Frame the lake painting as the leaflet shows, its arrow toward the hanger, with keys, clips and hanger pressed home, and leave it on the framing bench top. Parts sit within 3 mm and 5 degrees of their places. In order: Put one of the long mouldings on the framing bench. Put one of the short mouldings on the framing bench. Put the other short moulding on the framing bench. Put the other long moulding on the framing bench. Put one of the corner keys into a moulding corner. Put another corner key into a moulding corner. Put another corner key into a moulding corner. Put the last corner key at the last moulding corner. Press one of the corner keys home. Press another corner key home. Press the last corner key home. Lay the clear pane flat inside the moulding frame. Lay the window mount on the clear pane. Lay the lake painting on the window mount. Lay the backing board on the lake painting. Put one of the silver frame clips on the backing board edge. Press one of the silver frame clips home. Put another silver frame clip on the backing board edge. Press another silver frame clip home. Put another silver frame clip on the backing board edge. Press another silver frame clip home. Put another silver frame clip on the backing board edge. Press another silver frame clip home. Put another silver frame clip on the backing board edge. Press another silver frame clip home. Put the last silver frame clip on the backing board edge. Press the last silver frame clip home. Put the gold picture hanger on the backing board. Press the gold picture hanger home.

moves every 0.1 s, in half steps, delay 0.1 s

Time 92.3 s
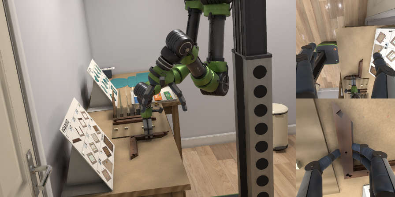C516 R482670680501600491506491401023t500481645i512521647m488521647e541597731 L503603569498600499400498507126t500575645i512426647m488426647e558600626

R499502502
hold
R501498503
hold
hold
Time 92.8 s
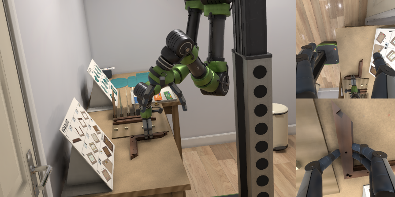C516 R481671680501600491506491401023t500481645i512521647m488521647e540597730 L503603569498600499400498507126t500575645i512426647m488426647e558600626

hold
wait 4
R502500501
R503500499
hold
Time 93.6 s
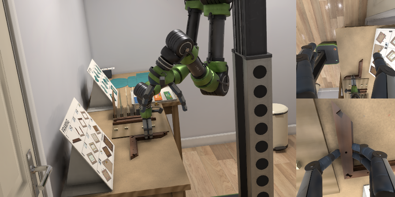C516 R481671680501600491506491401023t500481645i512521647m488521647e540597730 L503603569498600499400498507126t500575645i512426647m488426647e558600626

hold
R502500501500502500500
R502502501
hold
R502498501
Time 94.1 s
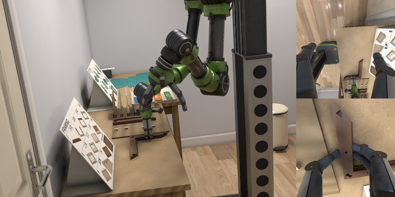C516 R482671680501600491505491401023t500481645i512521647m488521647e540597730 L503603569498600499400498507126t500575645i512426647m488426647e558600626

hold
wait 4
Rt500509498i500489497m500490497
Rt500504499i500496499m500496499
Rt500499500i500501500m500501500
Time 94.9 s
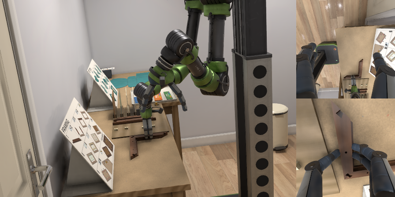C516 R482671680501600491505491401024t500480645i512521647m488521647e540597730 L503603569498600499400498507126t500575645i512426647m488426647e558600626

Rt500498500i500502500m500502500
Rt500497500i500503500m500503500
Rt500496500i500504500m500504500
Rm500503500
Rt500497500
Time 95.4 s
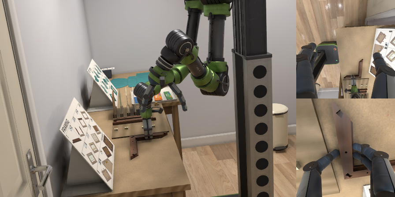C516 R482671680501600491505491401032t500476645i512525647m488525647e540597730 L503603569498600499400498507126t500575645i512426647m488426647e558600626

hold
hold
Rt500499500
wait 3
R500478504
R498458510
R483444534
